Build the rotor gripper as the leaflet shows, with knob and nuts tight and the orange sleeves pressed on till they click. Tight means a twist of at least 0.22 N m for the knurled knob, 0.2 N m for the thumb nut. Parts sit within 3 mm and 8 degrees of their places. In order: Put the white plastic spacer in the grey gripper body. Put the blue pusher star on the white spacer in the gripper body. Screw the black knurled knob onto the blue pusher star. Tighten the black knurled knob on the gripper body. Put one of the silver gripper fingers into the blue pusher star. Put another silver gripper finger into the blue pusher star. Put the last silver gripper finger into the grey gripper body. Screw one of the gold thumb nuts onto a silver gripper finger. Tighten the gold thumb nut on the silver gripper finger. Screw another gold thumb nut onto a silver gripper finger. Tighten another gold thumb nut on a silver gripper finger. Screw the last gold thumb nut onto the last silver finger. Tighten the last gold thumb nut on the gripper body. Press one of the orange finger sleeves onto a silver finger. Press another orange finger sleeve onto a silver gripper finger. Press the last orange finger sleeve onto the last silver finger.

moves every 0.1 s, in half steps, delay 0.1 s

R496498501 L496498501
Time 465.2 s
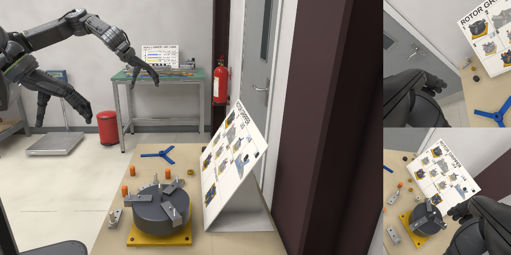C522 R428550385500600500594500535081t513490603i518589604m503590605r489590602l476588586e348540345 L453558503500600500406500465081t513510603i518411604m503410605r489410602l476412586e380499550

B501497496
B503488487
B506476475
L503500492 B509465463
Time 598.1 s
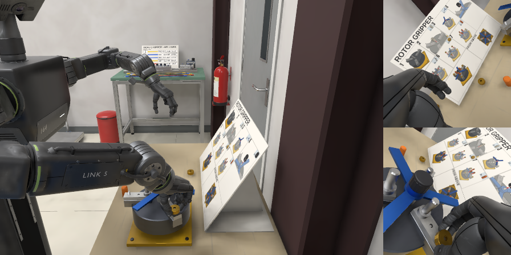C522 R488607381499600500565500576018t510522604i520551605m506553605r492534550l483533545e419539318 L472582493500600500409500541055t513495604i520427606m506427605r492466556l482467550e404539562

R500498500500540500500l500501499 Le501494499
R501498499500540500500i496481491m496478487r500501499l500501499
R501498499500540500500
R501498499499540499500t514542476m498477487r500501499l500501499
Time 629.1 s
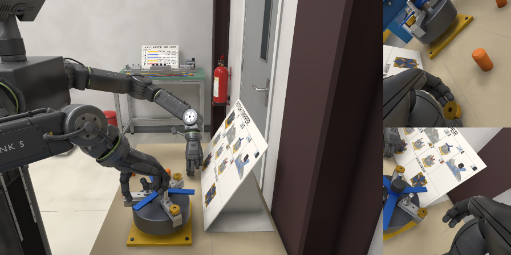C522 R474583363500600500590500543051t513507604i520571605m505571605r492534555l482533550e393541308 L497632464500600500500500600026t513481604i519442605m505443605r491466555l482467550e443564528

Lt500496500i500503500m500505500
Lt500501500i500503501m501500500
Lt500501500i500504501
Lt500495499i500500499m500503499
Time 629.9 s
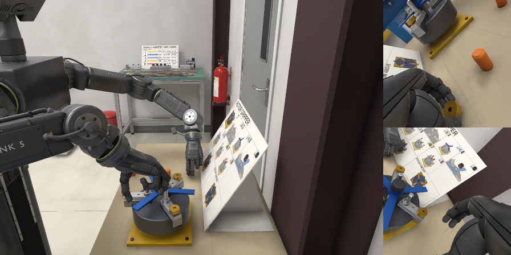C522 R474583363500600500590500543051t513507604i520571605m505571605r492534555l482533550e393541308 L497632464500600500500500600020t513478604i520445605m505446605r491466554l482467548e443564528

L475430477t500487497i499506499m500507497r500500498l501500498
L451422452m500508497r500500498l500500498
L432422432t501486496r500500498l500500498e503448514
L424426421500500500500t501484496i499507498m500509497r500500498l500500498
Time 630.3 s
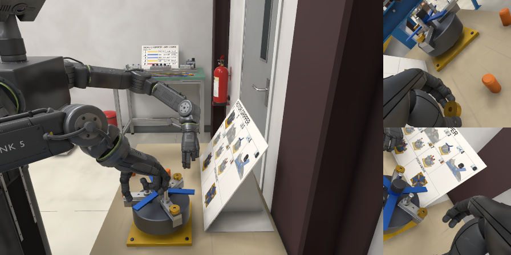C522 R474583363500600500590500543051t513507604i520571605m505571605r492534555l482533550e393541308 L492620459500600500500500600020t513478604i520445605m505446605r492466551l482467546e442559531

L421428418t501482494m499510496r500500498
L418432415i499508498r500499498l500499498
L418436412t501483495r500499498
L421440406m500510496
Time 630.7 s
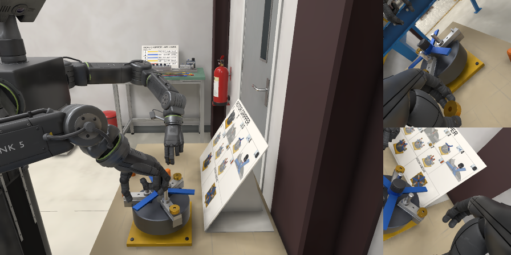C522 R474583363500600500590500543051t513507604i520571605m505571605r492534555l482533550e393542308 L479608444501600501499499600019t513477604i520445605m505446606r492466549l482466544e444550530

L426448400e532460441
L430456395e534460429
L437468388
L443480383
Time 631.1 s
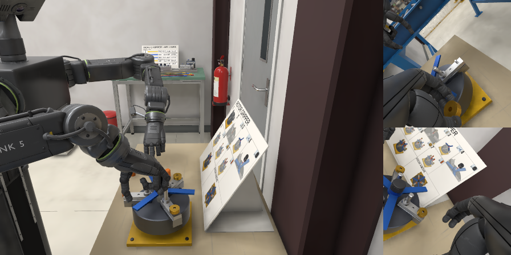C522 R474583363500600500590500543051t513507604i520571605m505571605r492534555l482533550e393541308 L468599428501600501499499600019t513477604i520445605m505446606r492465548l482466543e449542521

L449492380i499508497r500499499l500499500
L456502385
L464514407e516504407
L474522436e508510434
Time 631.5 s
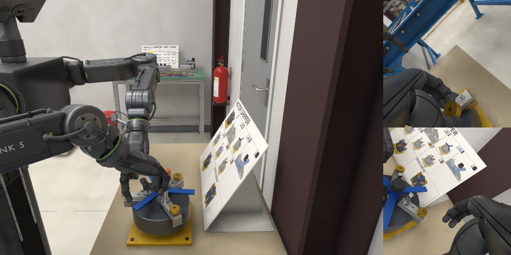C522 R474583363500600500590500543051t513507604i520571605m505571605r492534555l482533550e393542308 L458598405500600501500499600019t513477604i520445605m505446605r492465547l482465543e455539503

L485518467e504506463
L495510489
hold
hold
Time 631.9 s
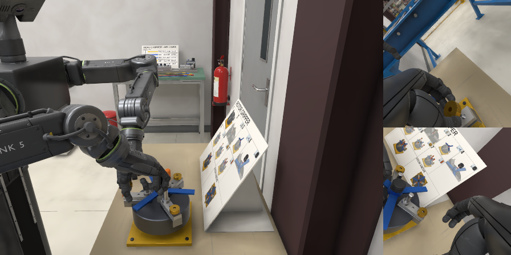C522 R474583363500600500590500543051t513507604i520571605m505571605r492534555l482533550e393541308 L456601398500600500500500600019t513477604i520445605m505446605r492465547l482465543e456540494

hold
hold
L497502506
L497504508
L498508507
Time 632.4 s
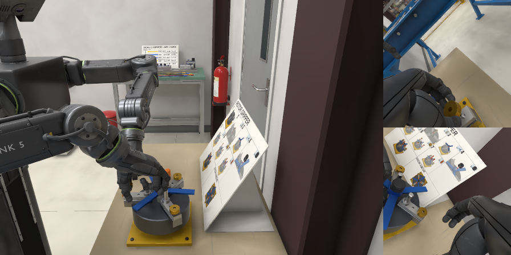C522 R474583363500600500590500543051t513507604i520571605m505571605r492534555l482533550e393541308 L456601398500600500500500600019t513477604i520445605m505446605r492465547l482465543e456540494

L499510504
L499512501
L499512501
L497512503t500483495r500499500
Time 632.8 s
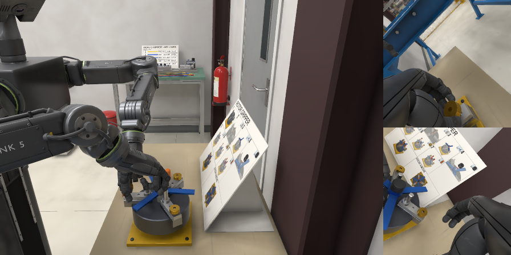C522 R474583363500600500590500543051t513507604i520571605m505571605r492534555l482533550e393541308 L456603399500600500500500600019t513477604i520445605m505446605r492465547l482465543e456542495

L497512503
L497510503
hold
hold
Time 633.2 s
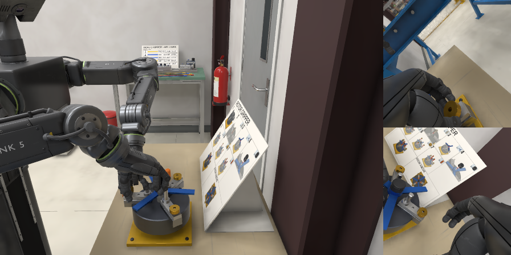C522 R474583363500600500590500543051t513507604i520571605m505571605r492534555l482533550e393541308 L456605399500600500500500600019t512477604i520446605m505446606r492464547l482465543e456543494

L497498503
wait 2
L497498503500510500500
L497500503500524500500
L497500503500534500500
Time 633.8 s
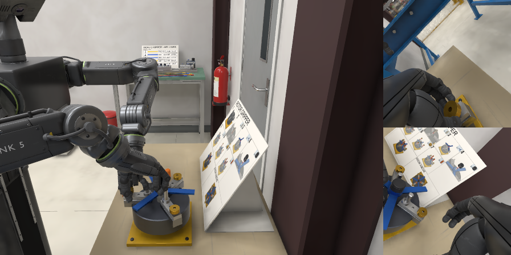C522 R474583363500600500590500543051t513507604i520571605m505571605r492534555l482533550e393541308 L456606399500600500501500600019t512477604i520445605m505446606r492464547l482465543e456543494

L497502503500538500500
L497502503500540500500
L497500503500540500500
L497500503500540500500
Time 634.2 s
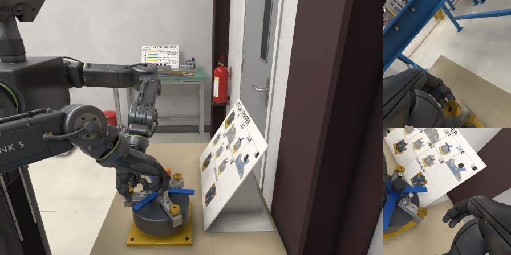C522 R474583363500600500590500543051t513507604i520571605m505571605r492534555l482533550e393541308 L456606399500600500526500597019t512477604i520445605m505446605r492464547l482465543e456548493

L497500503500540500500
L497500503500542500500
L497502503500540500500
L497502503500530500500
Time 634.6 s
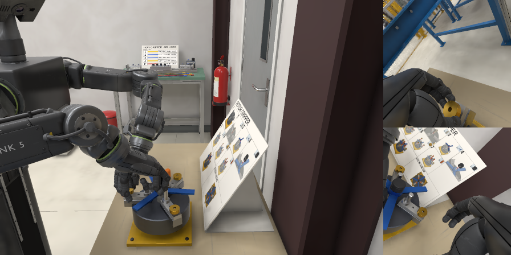C522 R474583363500600500590500543051t513507604i520571605m505571605r492534555l482533550e393541308 L456606399500600500546500589019t512477604i520446605m505446605r492464547l482465543e455553491

L497500503500516500500
hold
L497500503500502500500
hold
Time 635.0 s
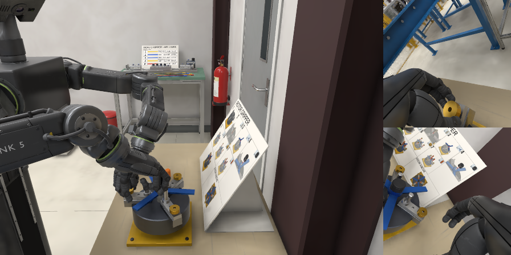C522 R474583363500600500590500543051t513507604i520571605m505571605r492534555l482533550e393541308 L456606399500600500558500581019t512477604i520446605m505446605r492464547l482465543e455554488

hold
L478500477t501485496i498507498m500509496
L471498456t500493498i499503499m500504498
L509498461t500498500i501498501m500498501
L555498486t500492499i501494501m500493502e498500469
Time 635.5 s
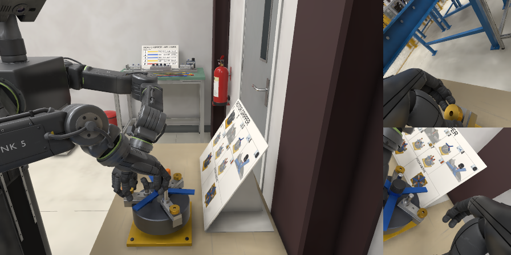C522 R474583364500600500590500544051t513507604i520571605m505571605r492534555l482533550e393541308 L455606397500600500558500581021t512483605i519450604m505451604r492464547l482465543e455554485

L552500536t500490499i501495501m500494502
L514498581t501499499i500494500m500492500r500500501l500500501
L452498577i500496500m500494500r500502503l500502502
L412500538t500501500r500501502l500501502
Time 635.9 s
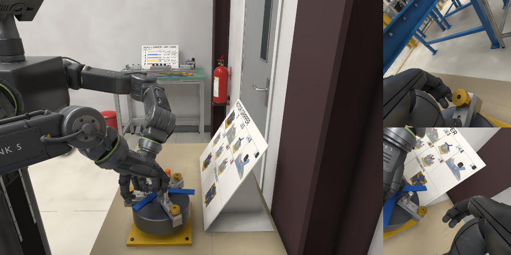C522 R474583362500600500590500543051t513507604i520571605m505571605r492534555l482533550e393541308 L461606399500600500558500581028t512481604i519438606m505443605r492464547l482465543e455554488

L426500474i501514499e501494475
L475498427i500505500m502508499r500500502l500500501
L542498429i500501500m501502499r500502503l500500501
L584500472i500499500m500501500r500502503l501502503
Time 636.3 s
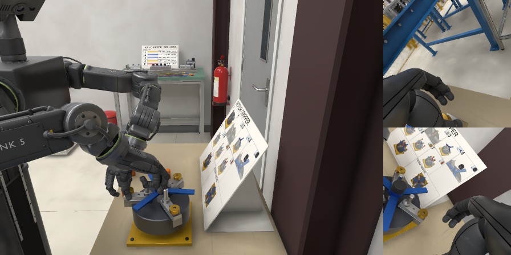C522 R474582364500600499590500544051t513507604i520571605m505571605r492534555l482533550e393541308 L450605398500600500558500581029t513482604i520441605m505439605r492465550l481466545e455554488

L571500537t489493500r500501502
L520502578t490490499l501501502e503498572
L450500573t498497499r500500501l500500501e503490581
L407498534i501505500r500500501l500500501e502486540
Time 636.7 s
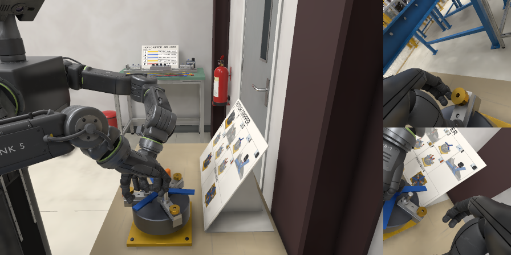C522 R474583363500600500590500543051t513507604i520571605m505571605r492534555l482533550e393541308 L461606398500600500558500581030t513483605i520440605m505440605r492467553l482468548e455555488

L423498474t501501500i502515499r500500501l500500501
L475498430i500506500
L545500432i500501500r500499501l500500501
L587502472
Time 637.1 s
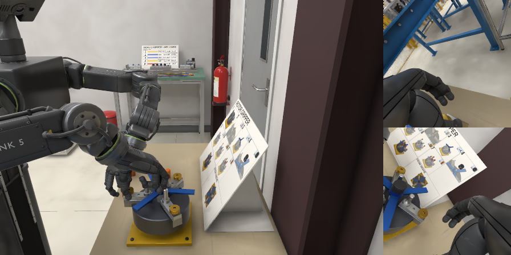C522 R473582364500600499590500544051t513507604i520571605m505571605r492534555l482533550e393541308 L450605398500600500558500581029t513482604i520441605m505440605r492467554l482468549e455554488

L573500535i500499500e501504518
L520502578t489490500i500499500e503494575
L450498573t497497500e503490581
L406498535
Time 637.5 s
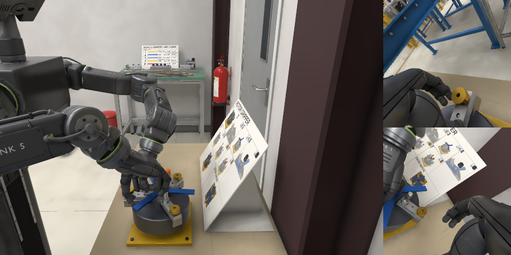C522 R474583363500600500590500543051t513507604i520571605m505571605r492534555l482533550e393541308 L461606397500600500558500581030t514483604i520440605m505440605r492466555l482468550e455555488

L423498474t500501500i502515499
L473498429
L544500430i500501500
L587502472e497504450
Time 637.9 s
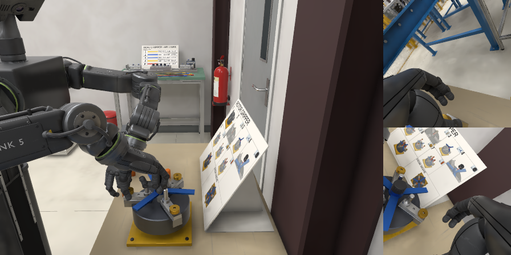C522 R473582364500600499590500544051t513507604i520571605m505571605r492534555l482533550e393541308 L450606398500600500558500581029t513482605i520441605m505440605r492466555l482468550e455555488

L571502537t489494500
L520500578t489490499i500499500
L450498573t497497499
L407498534t499499500
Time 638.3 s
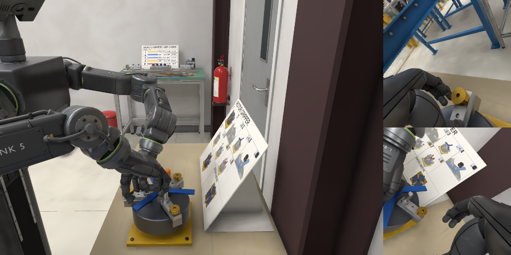C522 R475583362500600500590500543051t513507604i520571605m505571605r492534555l482533550e393541308 L461606399500600500558500581032t513482605i519436606m505440605r492466555l482468550e455555488

L423498474i501515499m501502499e501496472
L475498430t501501500i500506499m502507498e499500418
L545500432i500501500e496504418
L587502472m501500500
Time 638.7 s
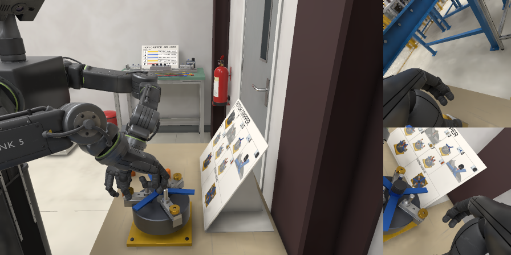C522 R473582364500600499590500544051t513507604i520571605m505571605r492534555l482533550e393541308 L450606398500600500558500581029t513481605i520441605m505440605r492466555l482468550e455554488

L571500537t489494500
L520502578t489490499
L450498573t497497499e503492581
L407498534t499500500
